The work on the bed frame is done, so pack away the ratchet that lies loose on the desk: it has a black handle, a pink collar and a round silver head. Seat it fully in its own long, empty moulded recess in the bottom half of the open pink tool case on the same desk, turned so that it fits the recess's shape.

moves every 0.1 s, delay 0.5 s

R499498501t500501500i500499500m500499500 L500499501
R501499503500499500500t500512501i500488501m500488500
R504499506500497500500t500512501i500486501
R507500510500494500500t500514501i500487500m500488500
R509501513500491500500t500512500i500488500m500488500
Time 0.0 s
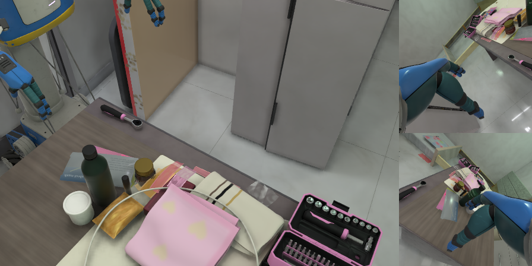C548 R395662420500600500583500445096t515488623i521606624m504606625e291621427 L457653501501600501417500556096t515512623i521394624m504394625e469646579

R512503517500488500500t500512500i500488500m500488500
R515505520500486500500t500505500i500495500m500489500
R518506521500484500500t500504500i500496500m500495500
R519507522499482500500t500504500m500497500
R519508523500480499500
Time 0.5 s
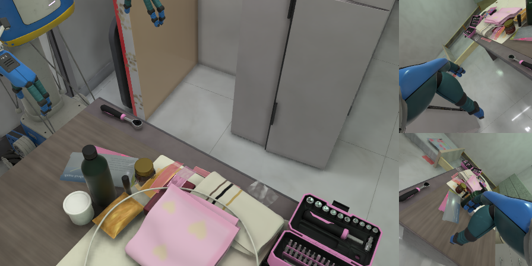C548 R397662422500600500586500449073t515503625i521589625m504592625e293623426 L457653501500600501417500556096t515512623i521394624m504394625e469646579

R518509524500480499500t500504500i500497500m500497500
R517510522500481500500t501512499i500491499m500495499 L499498502
R517510522500481500500t500500499i500501500m500500499
R518511521500480500500t500497500i500503500m500502500
R518511520500480499500
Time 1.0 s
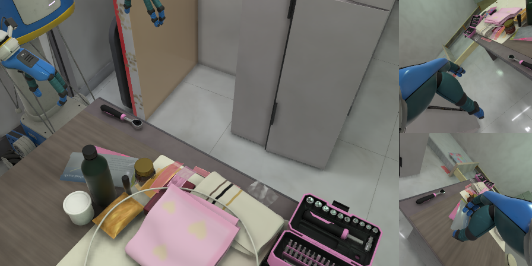C548 R404666431500600499596500473052t515513624i521580625m504580625e300633422 L457653501501600501417500556096t515512623i521394624m504394625e469646579

R517511519500480500500
R515511518500481500500
R514512517500481500500
R513512516500481499500
R512513515500480500500
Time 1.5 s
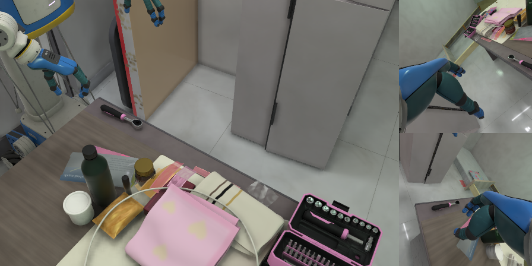C548 R413672440500600499600500506048t515516624i521578625m504579625e311642419 L457653501501600501417500556096t515512623i521394624m504394625e469646579

R511513514500480500500
R511513513500481500500
R511514512500481500500
R510515512500480500500
R509515512500480500500
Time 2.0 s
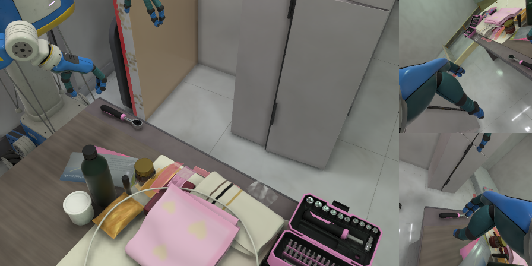C548 R421678448501600500593500537049t515515624i521579625m504579625e321650419 L457653501501600501417500556096t515512623i521394624m504394625e469646579

R509515512500482499500
R508516510500483500500
R507513508500485500500
R505511506500487500500
R504508504500490499500
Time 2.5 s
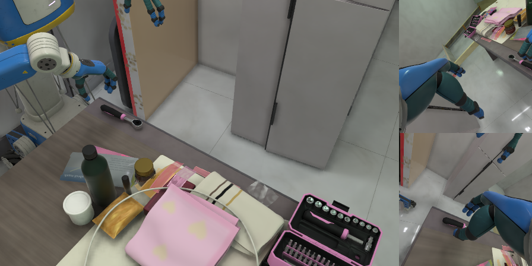C548 R426685454500600500575500566049t515515624i521579625m504579625e332657420 L457653501500600501417500556096t515512623i521394624m504394625e469646579

R503506503500493500500
R502504502499495500500
hold
hold
hold
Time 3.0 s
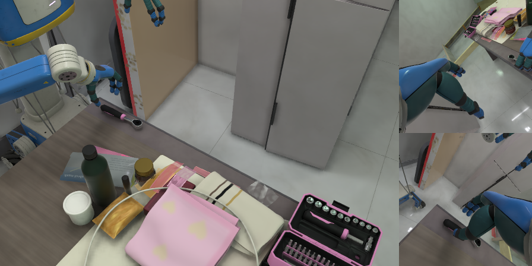C548 R430693457501600501556499583049t515515624i521579625m504579625e340661423 L457653501500600501417500556096t515512623i521394624m504394625e469646579

hold
hold
R499497501
hold
R499497501
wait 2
Rt500502500i500499500m500499500
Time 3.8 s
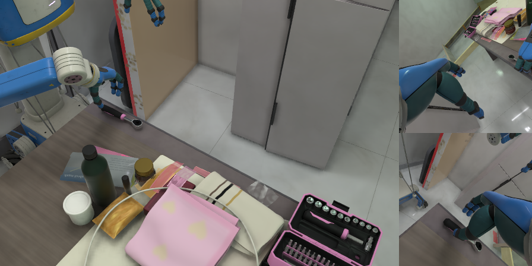C548 R431694458501600500551500586049t515515624i521579625m504579625e342662424 L457653501500600501417500556096t515512623i521394624m504394625e469646579

R499500501t500505500i500497500
R500501501t501518497i500489499m500494499
R499503500t500507500i500496500m500497500
R499504500t501518496i500488498m500492499
R499505500t499492501i500503500m500500501
R499505500
R499506500i500507501
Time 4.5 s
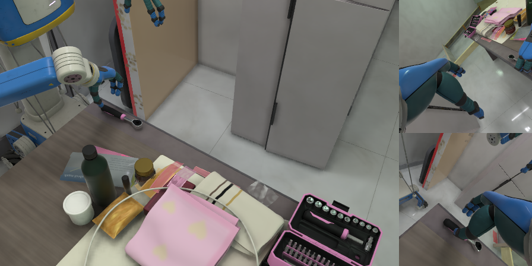C548 R431694458501600500551500586045t515518624i521577625m504579625e342662424 L457653501500600501417500556096t515512623i521394624m504394625e469646579

R499506500m500501500
R499505501
R499505501
R499505500
R499505500
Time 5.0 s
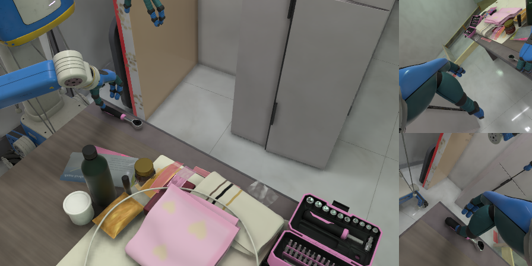C548 R430697457501600500551500586037t515522624i521573625m504575626e342663424 L457653501500600501417500556096t515512623i521394624m504394625e469646579

R499505499
R500506499
R500506499
R499505500
R498504500
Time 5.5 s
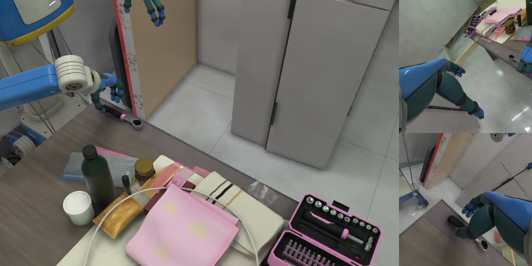C548 R430700457501600500551500586041t515519624i521575625m504575625e341665424 L457653501500600501417500556096t515512623i521394624m504394625e469646579

R498504500
R499503500
R499502500
hold
hold
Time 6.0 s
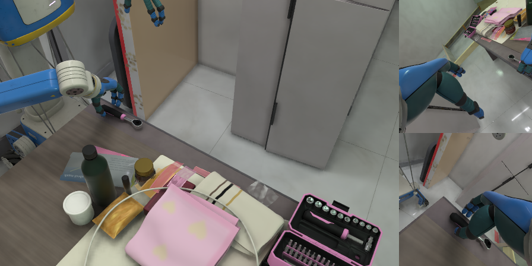C548 R430703457501600500551500586041t515519624i521575625m504575625e341666425 L457653501500600501417500556096t515512623i521394624m504394625e469646579

hold
Rt500505500i500496500m500495500
R500499501
Rt500505500i500496500m500495500
Rt500504500i500496500m500495500
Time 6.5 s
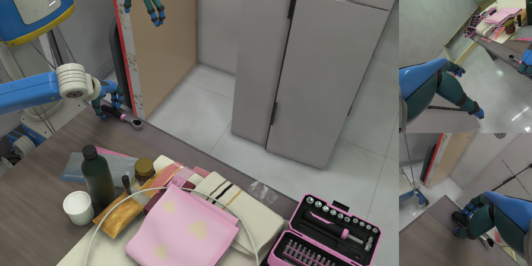C548 R430705456501600500551500586041t515519624i521575625m504575625e340667425 L457653501500600501417500556096t515512623i521394624m504394625e469646579

Rt500503500i500496500m500495500
Rt500503500i500496500m500495500
Rt500504500i500496500m500495500
Ri500496500m500495500
Rt500504500i500496500m500494500
Rt500499500i500496500m500499499
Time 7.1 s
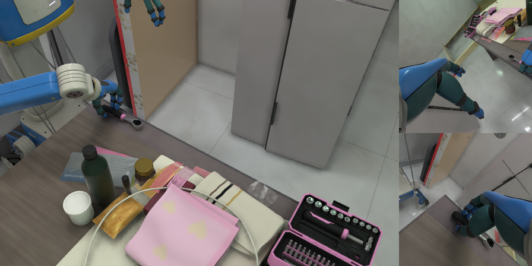C548 R430705456501600500551500586028t515525624i521569625m504568626e340667425 L457653501500600501417500556096t515512623i521394624m504394625e469646579

Ri500495500m500500499
Rt500501500i500499500m500498499
Rt501515496i500494497m500493498
Rt503527491i499487495m500490497
Rt504533486i499481492m501488495
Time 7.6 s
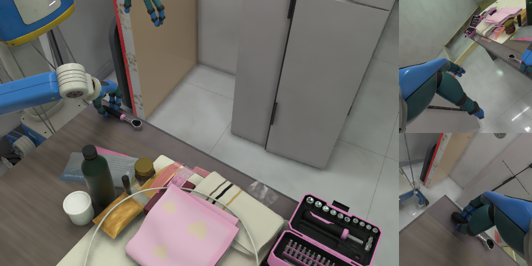C548 R430705456501600500551500586019t515528624i521563625m504562626e340667425 L457653501500600501417500556096t515512623i521394624m504394625e469646579

Rt504531487
Rm501487494
hold
hold
hold
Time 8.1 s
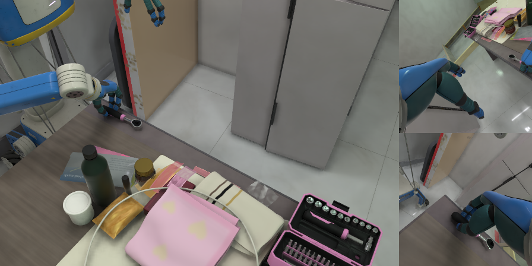C548 R430705456501600500551500586016t515530624i521561625m504561626e340667425 L457653501500600501417500556096t515512623i521394624m504394625e469646579

R499495502
R499490502
R500484501
R501479501
R502476501
R501476500
R502477500
R503477500
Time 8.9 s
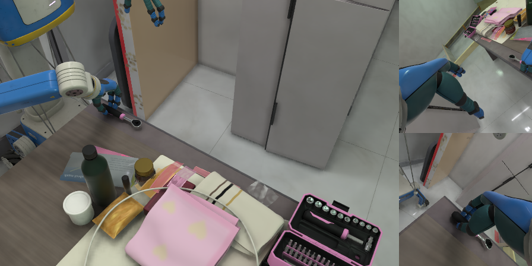C548 R430703456501600500551500586015t516531624i522561625m505561626e340667425 L457653501500600501417500556096t515512623i521394624m504394625e469646579

R504478500
R505477499
R506477499
R507477499
R507478499
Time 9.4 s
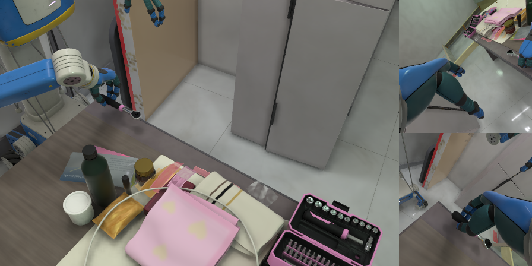C548 R431693456501600500551500586015t516531624i522561625m505561626e342662424 L457653501500600501417500556096t515512623i521394624m504394625e469646579

R506480499
R505484499
R504489500
R502494500e503494499
hold
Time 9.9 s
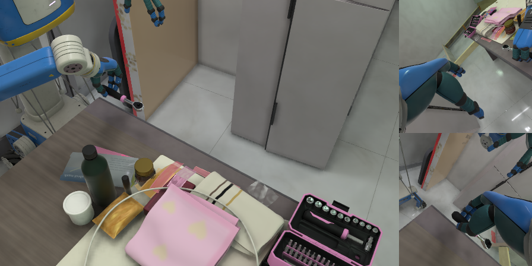C548 R434683455501600500551500586015t516531624i522561625m505561626e347658423 L457653501500600501417500556096t515512623i521394624m504394625e469646579

R499498500t503530488m500486493
hold
hold
R499496501502501499500 L500498500498501500500t500489501i500511501m500512500e501498505
R499494500503502498500 L500497499496502500500e502497510
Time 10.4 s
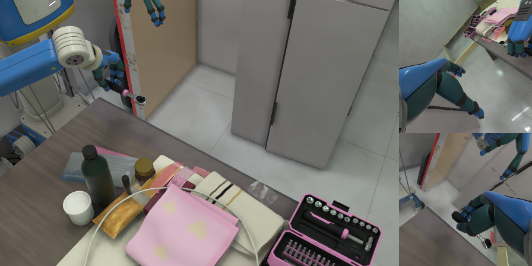C548 R436678455500600500551500586015t516531624i522561625m505561626e350655423 L457653501500600501417500556096t515512623i521394624m504394625e469646579

R499491500505502497500 L501496498494503501500t500487501i500513500m500512500
R499489499507503496500 L500496498493504501500t500488500i500511500m500512500e501498514
R499487499509504495500 L502496497491505501500t500488500i500512500m500512500e502496522
R499485498511504495500 L502495496489506501500t500489500i500512500m500512500e502494526
R498483499512505494500 L502495494487508502500t500499500i500501500m500503500e499503523
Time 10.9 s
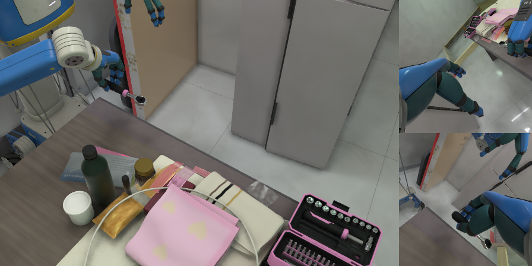C548 R436678455501600501552498586015t516531624i522561625m505561626e349654423 L457653501500600500417500556090t515506624i521402626m504401625e469646580

R498481498514506493500 L502494492486509502500t500490499i500505499m500503499
R499482498515506492500 L503494491485509502500t500497500i500504500m500505500
R499483498516506492500 L503494490484509502500t500496500m500505500
R499483498516506492500 L503495490483509502500t500493499i500505500
R498482498516507492500 L503495489483510502500t501477495i500514497m500506498
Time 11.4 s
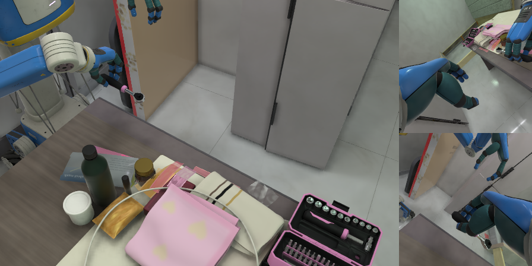C548 R436673454508598515556483581015t516531624i522561625m505561626e346656422 L458651498498599486422508562054t515488625i521420625m504419625e470644588

R498483499516506492500 L501496489483510502500t500495500i500504500m500502500
R498484499516506492500 L500496489484510503500t500507502i500495501m500499501
R499485499516506492500 L500497488483509503500t499513502m500497501
R499485499515507492500 L501497488483509502500
R499486499516507492500 L500498487483509502500
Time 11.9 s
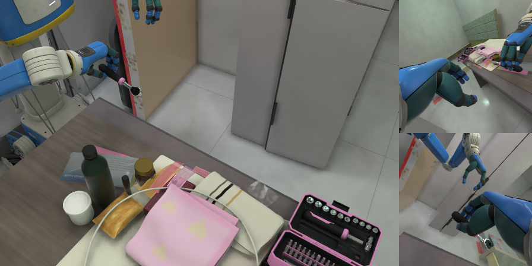C548 R436664454523590538560456567015t516531624i522561625m505561625e339662423 L459649492491592462432522570040t515480624i521426625m504424625e468652597

R499487499516506492500 L500498487484510502500
R500488499516506492500 L499498487483510502500
R500488500516506492500 L500498487483510502500
R500488500516507492500e494522514 L500498486483509502500
R499489500516507492500e494522516 L499499485484509502500
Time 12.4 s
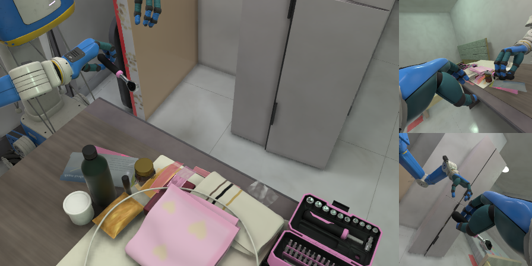C548 R437657454539573556559433546015t516531624i522561625m505561625e334671427 L459647485480578441442539572044t515482624i521424626m504424625e463664601

R499490500516507492500e496523518 L498499484484510502500
R499490500516506492500e499524521 L498500484484510503500
R500491501516506492500e500524522 L498500484483509503500
R500491501516506492500 L498500484483509502500
R500492501516507491500 L498500483483509502500
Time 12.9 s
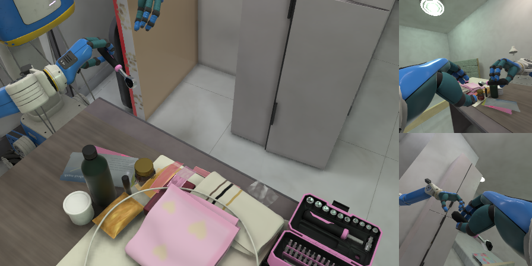C548 R437651453554550568552417519015t517530624i522561625m505560625e331682433 L459646477466559427452556567044t515483624i521424626m504424625e458675601

R500493501516507491500 L498500482484509502500
R500494501515507492500 L497500483484509502500
R500494501515506493500t500530488 L496500483484509501500
R500494502514505493500 L496500485486508501500
R500495502512505494500 L496500486488507501500e486502469
